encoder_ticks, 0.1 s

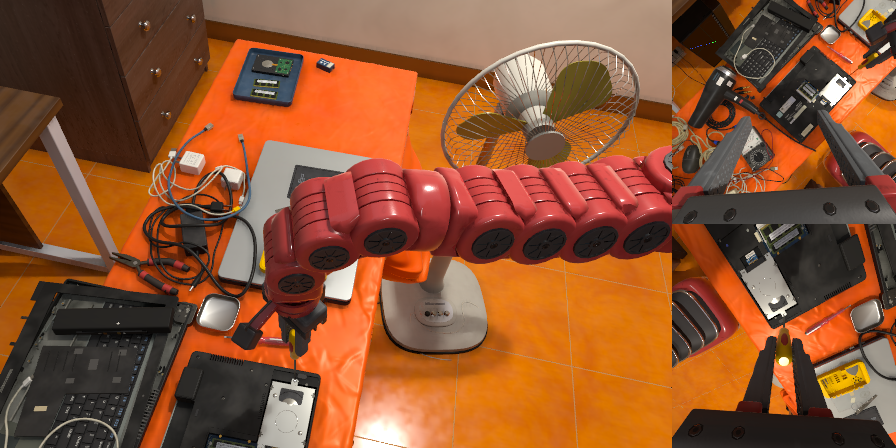R joints 39 27 -30 4 -9 -34 142, 668 -120 186, -1 -1 -100, 84 -55 0, 18. L joints 56 29 -33 12 12 -38 155, 711 160 399, 33 -29 -90, -65 -76 1, 80. Torso joints 725. Camera 595 193 902, 6 -60 -80, -98 -20 7
2493,2354,1707,2092,1949,1665,3663,18,2689,2379,1676,2181,2189,1621,3811,80,725

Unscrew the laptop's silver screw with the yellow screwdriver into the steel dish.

2516,2368,1693,2071,1981,1686,3471,1,2688,2379,1677,2180,2190,1621,3811,80,725
